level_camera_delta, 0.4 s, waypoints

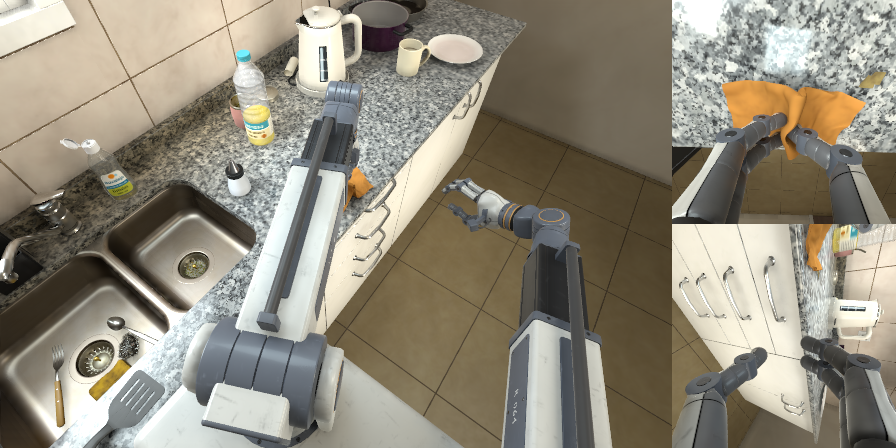R 292 704 568, -55 47 70, -28 -89 37, 35, tips 0 -27 145, 12 26 146, -12 25 147. L 14 678 593, -1 100 -1, 62 1 79, 0, tips 0 11 145, 12 -5 147, -12 -4 147. Camera 1634, 0 82 57, 100 0 0

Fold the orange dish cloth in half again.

R500500500499500500501t500500500i500500500m500500500 L501490500500501500500t500494498i500505498m500505499
